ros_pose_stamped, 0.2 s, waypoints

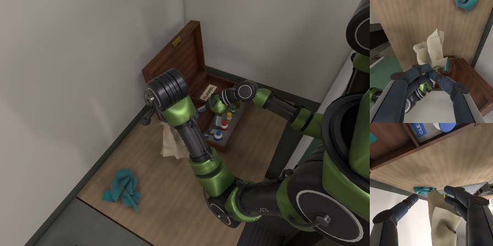R 464 -107 149, 23 71 -67, -95 30 0, 50, tips 0 -34 146, 12 33 147, -12 33 147. L 498 37 353, -7 -27 -96, 99 -16 -3, 0, tips 0 3 145, 12 -9 146, -12 -10 145. Base. Camera 190 446 983, 33 -52 -79, -87 -50 -3
right_pose: {position: {x: 0.4642, y: -0.1070, z: 0.1486}, orientation: {x: -0.540, y: 0.737, z: 0.239, w: 0.328}}
right_gripper: {position: 0.0502}
right_thumb: {thumb_x: 0.0000, thumb_y: -0.0342, thumb_z: 0.1456}
right_index: {index_x: 0.0115, index_y: 0.0330, index_z: 0.1468}
right_middle: {middle_x: -0.0115, middle_y: 0.0332, middle_z: 0.1465}
left_pose: {position: {x: 0.4984, y: 0.0374, z: 0.3529}, orientation: {x: 0.754, y: 0.642, z: -0.117, w: 0.082}}
left_gripper: {position: 0.0000}
left_thumb: {thumb_x: 0.0000, thumb_y: 0.0026, thumb_z: 0.1446}
left_index: {index_x: 0.0115, index_y: -0.0091, index_z: 0.1465}
left_middle: {middle_x: -0.0115, middle_y: -0.0098, middle_z: 0.1452}
base: {forward: 0.0000, left: 0.0000, turn_left: 0.000}

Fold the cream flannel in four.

right_pose: {position: {x: 0.4632, y: -0.1075, z: 0.1499}, orientation: {x: -0.537, y: 0.742, z: 0.237, w: 0.323}}
right_gripper: {position: 0.0505}
right_thumb: {thumb_x: 0.0000, thumb_y: -0.0345, thumb_z: 0.1456}
right_index: {index_x: 0.0115, index_y: 0.0330, index_z: 0.1469}
right_middle: {middle_x: -0.0115, middle_y: 0.0334, middle_z: 0.1468}
left_pose: {position: {x: 0.4953, y: 0.0428, z: 0.3512}, orientation: {x: 0.748, y: 0.649, z: -0.114, w: 0.079}}
left_thumb: {thumb_x: 0.0000, thumb_y: -0.0022, thumb_z: 0.1420}
left_index: {index_x: 0.0115, index_y: -0.0034, index_z: 0.1443}
left_middle: {middle_x: -0.0115, middle_y: -0.0081, middle_z: 0.1448}
base: {forward: 0.0000, left: -0.0001, turn_left: 0.000}
